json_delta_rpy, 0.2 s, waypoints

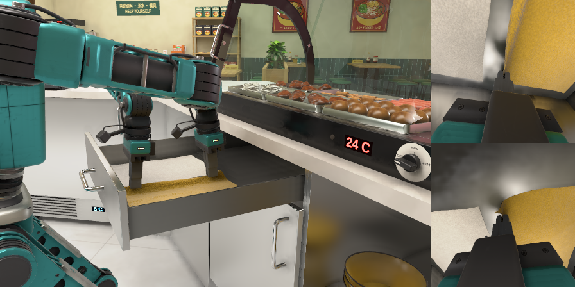R 535 6 699, 9 -2 -100, -18 -98 0, 2. L 319 48 700, -9 1 -100, -18 -98 0, 2. Camera -16 -797 1053, 55 79 -27, 82 -57 0

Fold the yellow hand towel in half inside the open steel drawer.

{"right": {"position": {"x": -4.0, "y": -17.8, "z": 20.0}, "rotation": {"roll": 0.0, "pitch": 0.1, "yaw": -0.1}, "grip": 0.00}, "left": {"position": {"x": -2.6, "y": -17.6, "z": 20.0}, "rotation": {"roll": 0.1, "pitch": 0.0, "yaw": 0.0}, "grip": 0.00}}
